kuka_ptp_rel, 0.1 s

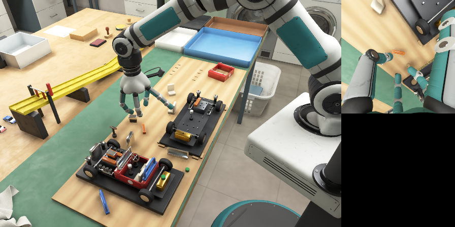R joints -31 38 86 1 61 -76, 555 307 117, -9 -4 -99, -30 95 -1, 50, tips 0 -33 147, 113 -37 129, 19 27 147, -19 26 147, -108 -35 133. Torso joints 687. Base. Camera -86 715 730, 57 -50 -65, -66 -75 0

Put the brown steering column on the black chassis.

PTP_REL {A1 -1.36, A2 3.81, A3 -6.51, A4 0.18, A5 3.44, A6 0.11}
GRIP(49.8)
